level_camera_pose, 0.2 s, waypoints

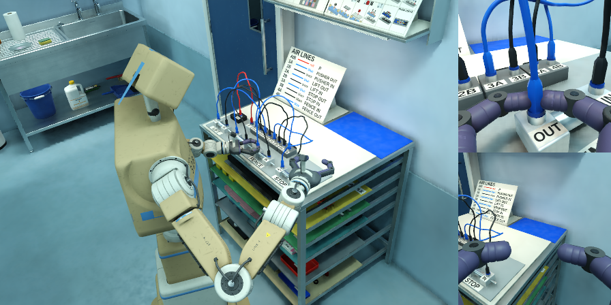R 191 784 1026, 45 8 89, 89 0 -45, 40, tips 0 -29 130, 0 28 131. L 32 1092 1561, 100 6 4, 4 0 -100, 4, tips 0 12 129, 0 -9 129. Base. Camera 1157, -6 58 81, 99 10 0
R548696506545508589589500455040t500500500i500500500 L508773640600506504504500400004t500500500i500500500 B500500500

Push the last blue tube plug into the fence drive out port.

L508773640600505504504500400000t500488494i500517490
